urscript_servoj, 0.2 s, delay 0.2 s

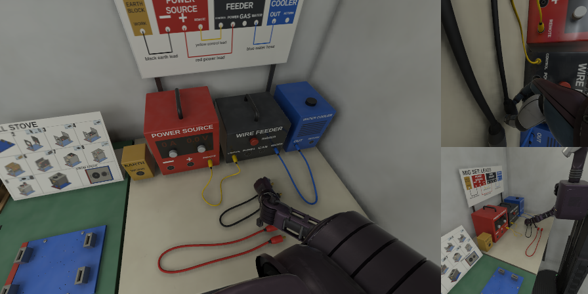R joints -21 40 -18 106 -31 -55 31, 343 -368 16, 10 -70 -71, 99 15 0, 8, tips 13 25 104, 14 54 105, 5 37 53, -8 35 48, -18 34 43. Torso joints 832. Base. Head -27 50. Camera 118 -38 699, 57 -29 -77, -45 -89 0
servoj([-0.3713, 0.7037, -0.3126, 1.8446, -0.5496, -0.9620, 0.5337])
rq_move(228)
set_thumb([0.013, 0.025, 0.104])
set_index([0.014, 0.054, 0.105])
set_middle([0.005, 0.037, 0.053])
set_ring([-0.008, 0.035, 0.048])
set_little([-0.018, 0.034, 0.043])
set_torso([0.832])
set_base([0.000, 0.000, 0.0000])
set_head([-0.4707, 0.8726])

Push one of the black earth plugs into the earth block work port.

servoj([-0.3652, 0.7407, -0.3169, 2.0015, -0.4669, -1.0586, 0.4382])
rq_move(255)
set_thumb([0.015, 0.042, 0.098])
set_index([0.016, 0.036, 0.099])
set_ring([-0.009, 0.036, 0.047])
set_little([-0.018, 0.035, 0.043])
set_base([0.000, 0.000, 0.0001])
set_head([-0.4695, 0.8726])
